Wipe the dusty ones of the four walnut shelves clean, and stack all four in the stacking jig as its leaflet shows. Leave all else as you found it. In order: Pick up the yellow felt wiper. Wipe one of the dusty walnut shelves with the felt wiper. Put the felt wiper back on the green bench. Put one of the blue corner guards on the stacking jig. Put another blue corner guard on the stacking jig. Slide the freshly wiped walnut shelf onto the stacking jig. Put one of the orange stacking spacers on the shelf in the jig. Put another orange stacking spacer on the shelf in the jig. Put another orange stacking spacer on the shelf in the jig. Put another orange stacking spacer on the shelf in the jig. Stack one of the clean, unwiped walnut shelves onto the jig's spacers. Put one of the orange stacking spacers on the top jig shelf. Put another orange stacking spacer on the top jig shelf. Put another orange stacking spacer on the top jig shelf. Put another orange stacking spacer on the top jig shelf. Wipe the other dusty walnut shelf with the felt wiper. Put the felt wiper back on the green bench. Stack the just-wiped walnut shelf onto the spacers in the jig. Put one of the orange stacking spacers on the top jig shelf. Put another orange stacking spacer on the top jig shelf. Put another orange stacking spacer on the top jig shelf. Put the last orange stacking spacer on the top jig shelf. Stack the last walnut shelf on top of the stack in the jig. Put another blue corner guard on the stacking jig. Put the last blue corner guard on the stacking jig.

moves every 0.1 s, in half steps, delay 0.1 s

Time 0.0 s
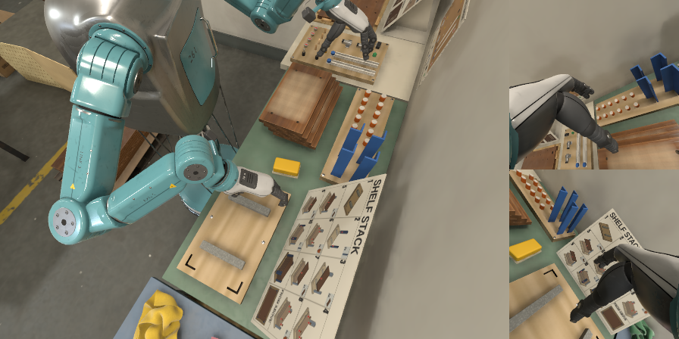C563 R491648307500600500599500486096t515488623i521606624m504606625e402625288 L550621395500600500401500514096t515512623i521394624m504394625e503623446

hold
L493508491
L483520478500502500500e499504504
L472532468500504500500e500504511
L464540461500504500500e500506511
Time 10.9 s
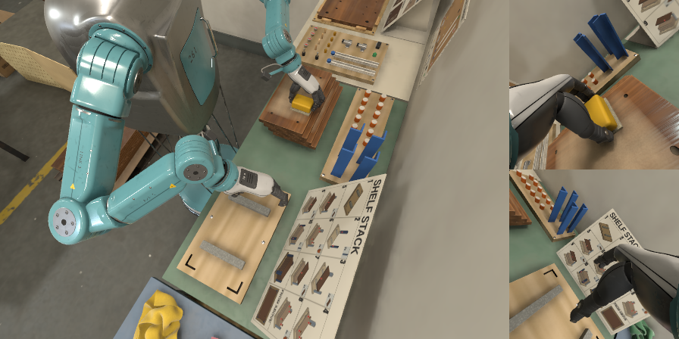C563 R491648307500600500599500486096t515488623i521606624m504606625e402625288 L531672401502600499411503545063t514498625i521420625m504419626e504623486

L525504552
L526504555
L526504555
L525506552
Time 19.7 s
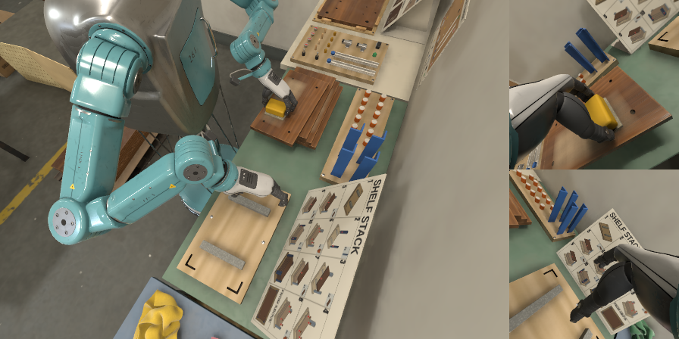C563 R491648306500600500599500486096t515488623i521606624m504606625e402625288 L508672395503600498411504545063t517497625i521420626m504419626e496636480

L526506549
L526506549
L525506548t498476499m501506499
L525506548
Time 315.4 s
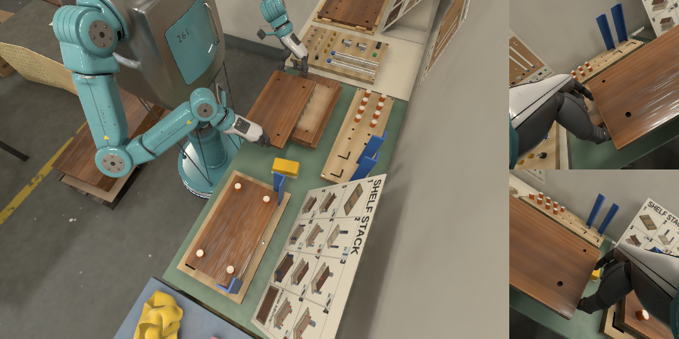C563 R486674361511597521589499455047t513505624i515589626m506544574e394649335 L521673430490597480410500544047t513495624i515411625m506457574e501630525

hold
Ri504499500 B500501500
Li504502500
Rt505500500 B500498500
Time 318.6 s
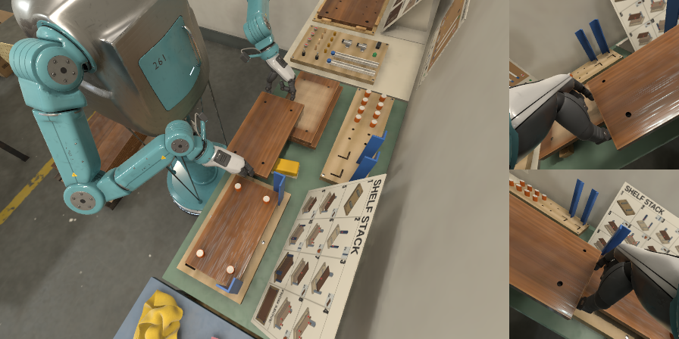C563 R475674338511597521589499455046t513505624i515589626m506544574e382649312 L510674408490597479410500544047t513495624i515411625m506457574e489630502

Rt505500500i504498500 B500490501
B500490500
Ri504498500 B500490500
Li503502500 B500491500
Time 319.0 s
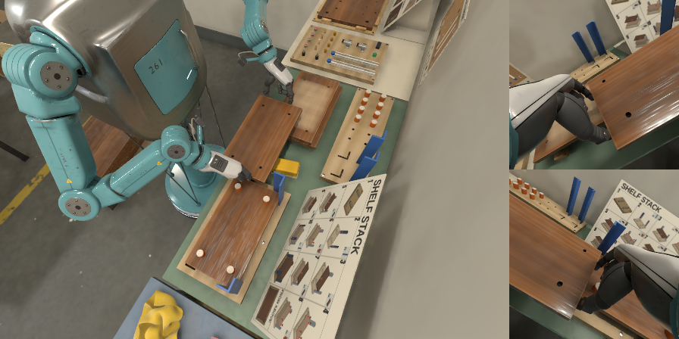C563 R473674334511597521589500455047t513505624i515589625m506544574e380649308 L508674404490597479410500543047t513495624i515411625m506457574e487630498

B500491500
B500491500
Rt505501500 B500492500
B500492500
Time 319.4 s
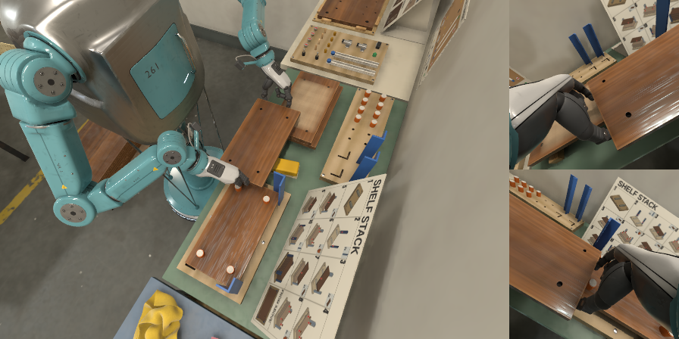C563 R471674331511597521589500455047t513504624i515589625m506544574e379649304 L506674400490597479410500543047t513495624i515411625m506457574e485630495

B500492500
Li503502501 B500493500
Ri504499501 B500494500
Rt505502500 B500494500
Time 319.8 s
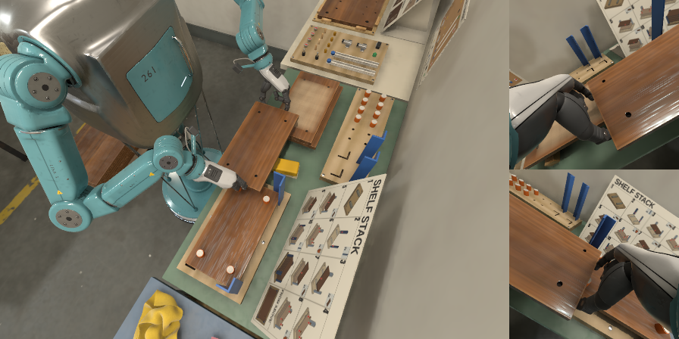C563 R470674328511597521589499455047t514505624i515589625m506544574e377649301 L505674397490597479410500543046t513495624i515411625m506457574e483630492

B500495500
Li503501501 B500495500
B500496500
B500496500
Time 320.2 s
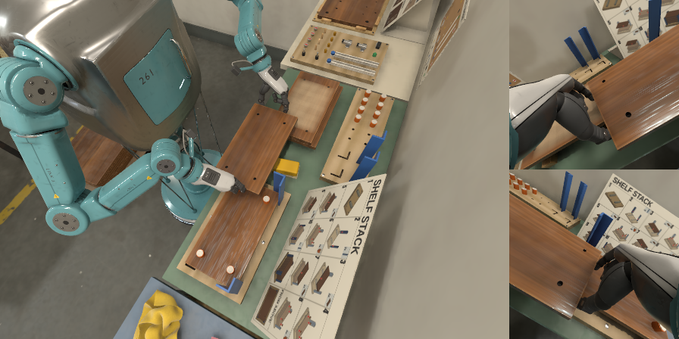C563 R469674326511597521589499455046t514505624i515590625m506544574e376649299 L504674395490597479410500543046t513495624i515411626m506457574e482630490

B500497500
B500497501
hold
Li504501500
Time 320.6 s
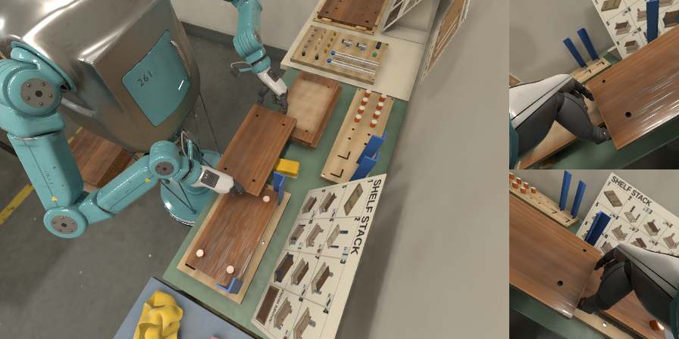C563 R468674324511597521590500455046t514505624i515590625m506544574e376649298 L503674394490597479410500543046t513495624i515411626m506457574e482630489

Ri504498500 B500499499
Rt505501501 B500496500
B500488500
Li504502500 B500475500
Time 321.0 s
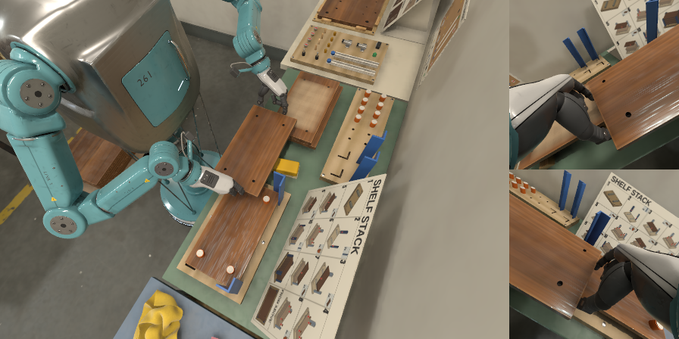C563 R468674324511597521590500455046t514505624i515589625m506544574e375649296 L503674393490597479410500543047t513495624i515411626m506457574e481630487

B500462501
B500451501
Rt505501500i504498501 B500444501
B500440501
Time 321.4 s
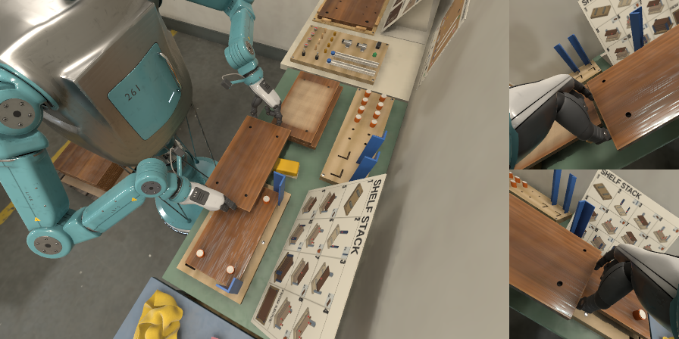C563 R460674307511597521590500456046t514505625i515589625m506544574e366649278 L495674377490597479410500543047t513495624i515411625m506457574e472630469

B500439501
B500441501
B500446501
B500454501
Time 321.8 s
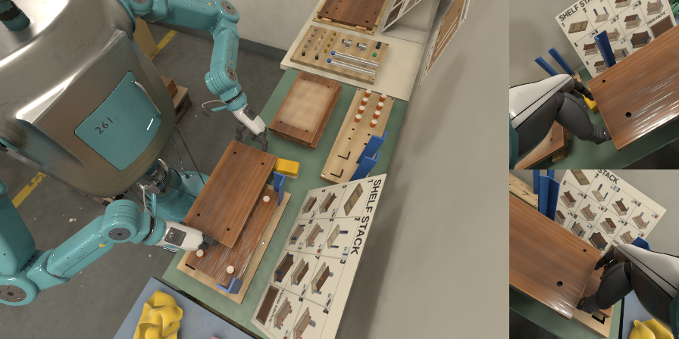C563 R450674286511597521590500456046t514505624i515589625m506544574e358649259 L484674356490597479410500543046t513495624i515411625m506457574e462630451

B499464500
Li503502501 B499476500
B500489500
hold
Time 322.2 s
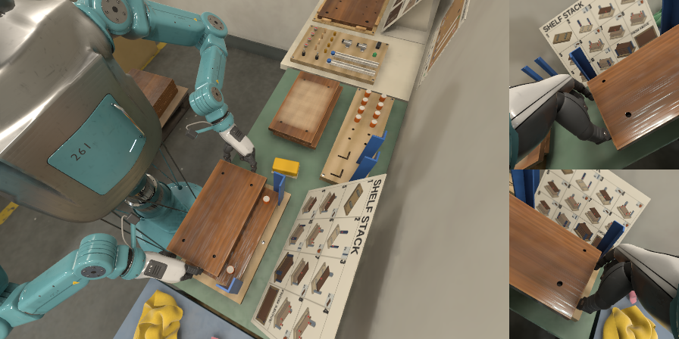C563 R442674270511597521590499456046t514505624i515589625m506544574e350649243 L476673340490597479410500543046t513495624i515411625m506457574e454630435

hold
hold
hold
hold
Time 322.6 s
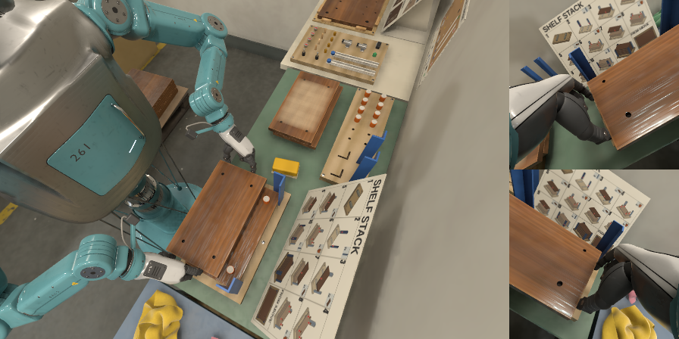C563 R442674271511597521590500456046t514505624i515589625m506544574e350649244 L477674341490597479410500543046t513495624i515411626m506457574e455630435

hold
hold
R505496508 L494498487i504501500
R508498507 L497498486
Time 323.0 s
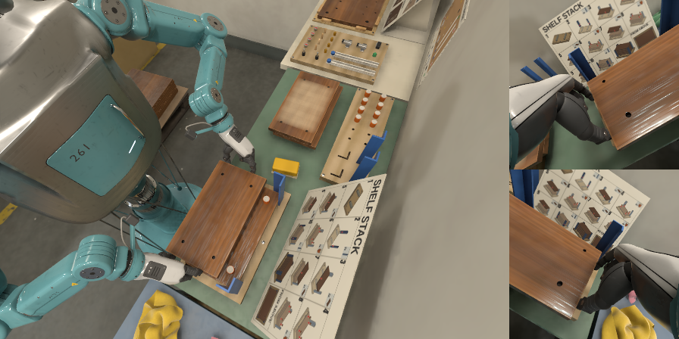C563 R442674271511597521590500456046t514505624i515589625m506544574e350649244 L477674341490597479410500543046t513495624i515411626m506457574e455630435

R511498506503498499500t505500500 L501498481497504501500
R511500504 L503500480
R514502503504498500500 L504500478
R514502503 L504500478497504501500
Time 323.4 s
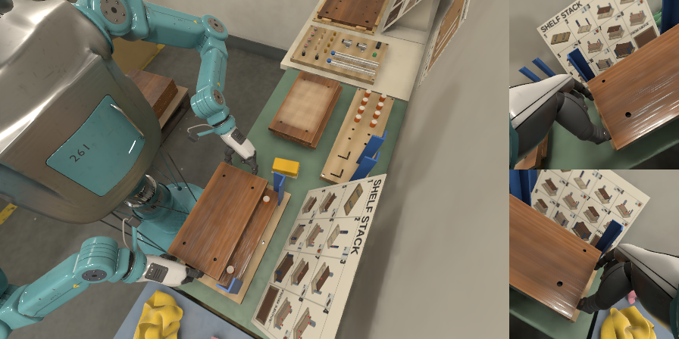C563 R444675269510597521590500455047t514505624i515589626m506544574e351649244 L478675339490597480410499543046t513495624i515411625m506457574e456631433

R511500504t505501500 L501498481
R508498507503498499500 L498498482
L495498485496504500500
hold
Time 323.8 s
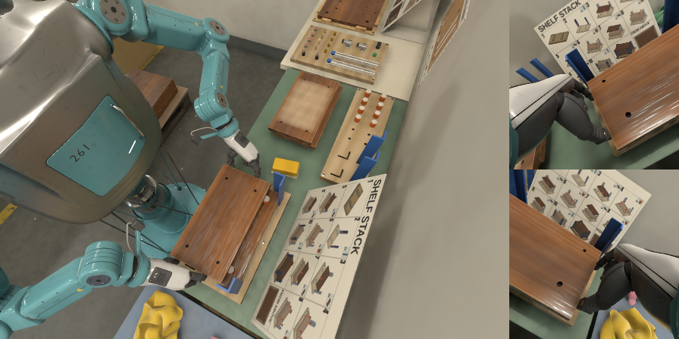C563 R445675268510597521589501455046t513505624i515589625m506544574e352649243 L480675337489597480410499543046t513495624i515411625m506457574e456632431

L493496489
hold
hold
R508498514 L496496488497504501500
R513498511i504499500 L501496485
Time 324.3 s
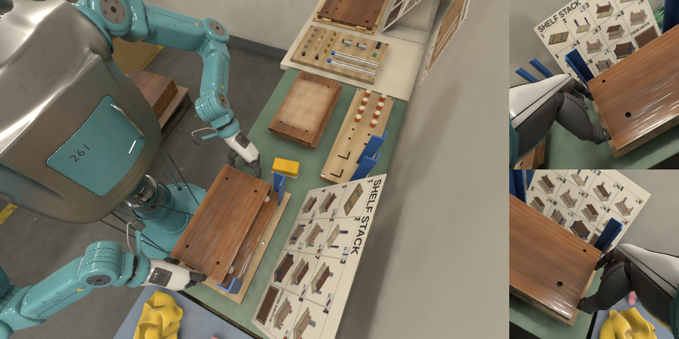C563 R445675268510597521589501455046t514505624i515589625m506544574e352649244 L480675337489597480410499544046t513495624i515411625m506457574e456632431

R516498508 L505496482
R519496505 L507496481
R522496504 L510496480
R522498504 L510496478
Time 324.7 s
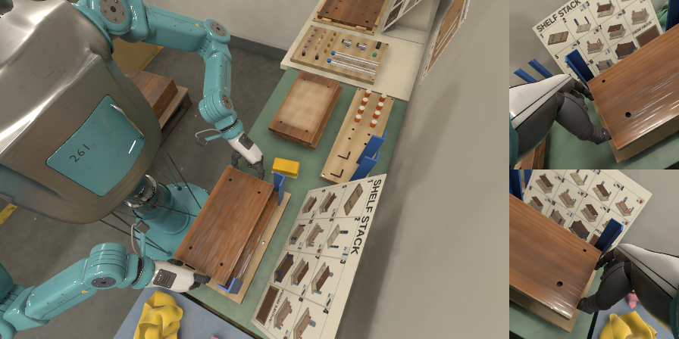C563 R448676266510597521589501455046t514505624i515589625m506544574e355649244 L483675336489597480410499544046t513495624i515411625m506457574e457632430

R522498504t505501501 L510498478
R521496506 L508496479i504502501
R517496506 L505496482
R514496509i504498501 L502496484497504503500
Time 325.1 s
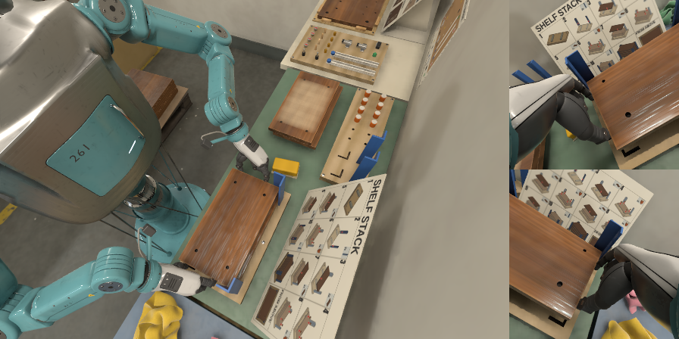C563 R452676265509597522589501455046t513505625i515589625m506544574e358649244 L487676334489597480410499544046t513495624i515411625m506457574e458632428

R508496512503498499500 L497496484
hold
L492496486496504500500
hold
R506496513503496497500t506501500
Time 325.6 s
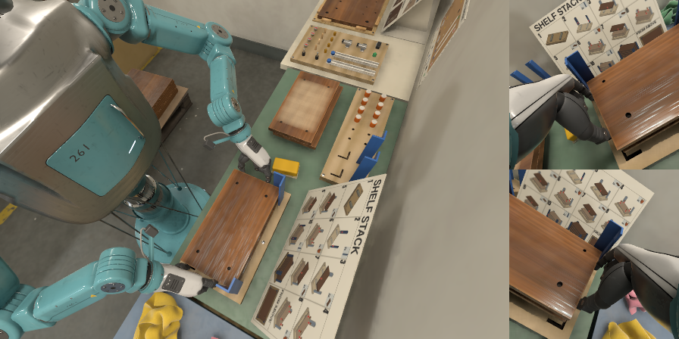C563 R452676264509597521589502454046t513505625i515589625m506544574e359649244 L488676334488597480410498544046t513495624i515411626m506457574e459632427

R504498512 L492496488
R504500512 L492498488
L492500488
R504500512 L492500488t506500500
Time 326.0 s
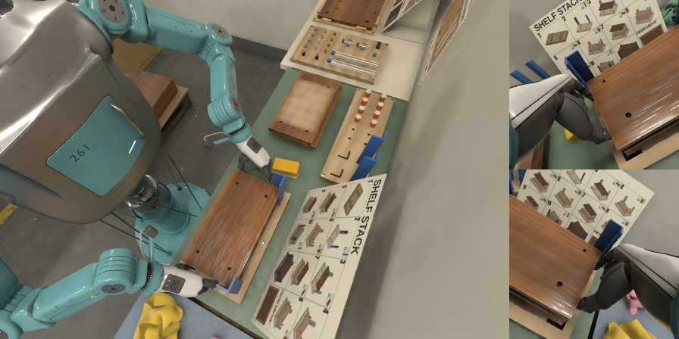C563 R452677264509597522589502454046t513505624i515589625m506544574e358649244 L488676334488597480410498544046t513495624i515411626m506457574e459632427

Rt506500499
R504500512i504498500 L492498488
Rt505500500 L492500488
hold
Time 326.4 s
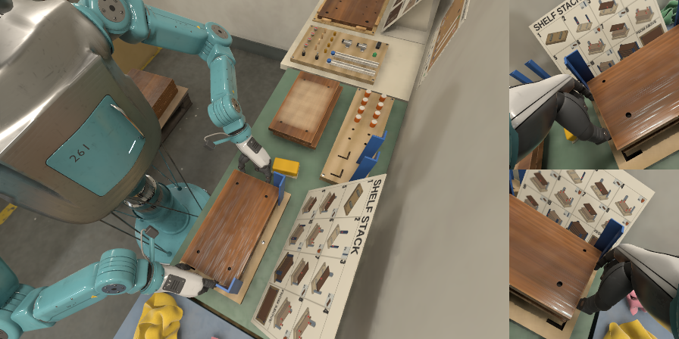C563 R452677264509597522589502454047t514505624i515589625m506544574e358649244 L488677334488597480410498544047t513495624i515411626m506457574e459632427

hold
R501498509 L492498493
R499498504t505501501 L495498496i504501500
R497498497 L499496504t505499501
R494494493i503499501 L501494509
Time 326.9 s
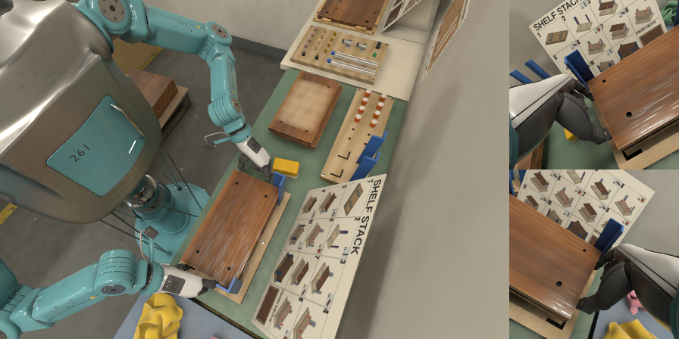C563 R452677264510597522589502455047t515505624i516589625m506544574e357648243 L488677334488597480411498545047t515495624i517411626m506457574e458632428

R490484492t503502500 L499484513i501501500
R487474495t501501500 L498474516i501500500
R488466498t498499500i498501500 L497464514t498501500i498499500
R490462503t497498500i497501499 L495460509t497501500i497499500
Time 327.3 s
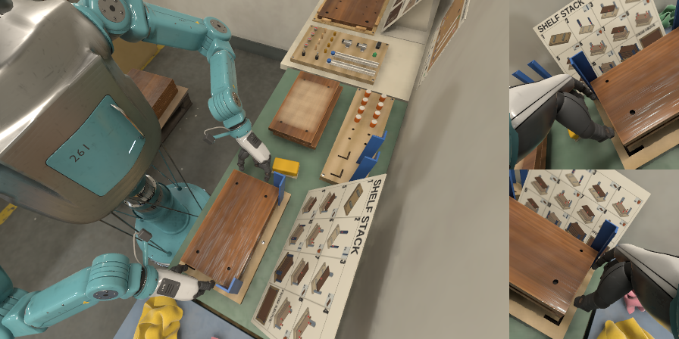C563 R450673263510597523590501456045t518506625i519588626m506544574e356647241 L487673337488597479411499545045t518494625i519412626m506457574e459629432

R495466502i497501499 L497466503i497499500
R498474499 L497476501
R501486498 L500486500
hold
